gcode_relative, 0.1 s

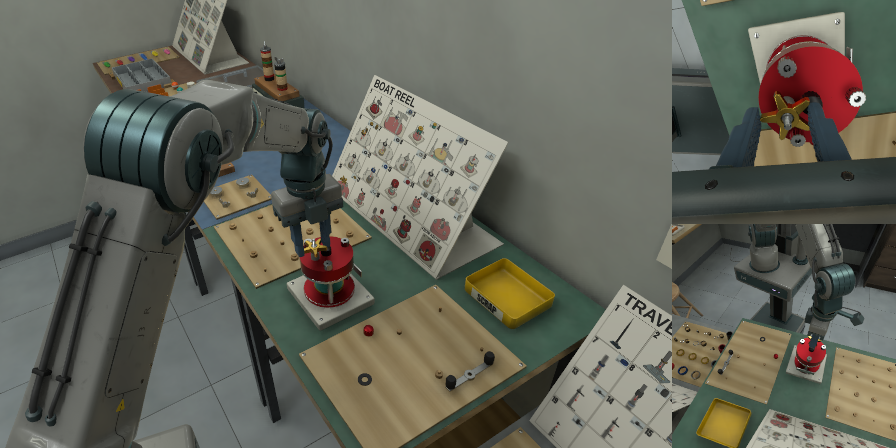R 429 441 142, 1 -1 -100, 99 14 0, 41. Camera 266 -257 731, 23 76 -61, 94 -33 -5

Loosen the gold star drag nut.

G91 G1 X0.6 Y0.2 Z0.1 A-0.1 B-0.3 C11.2 S31.3
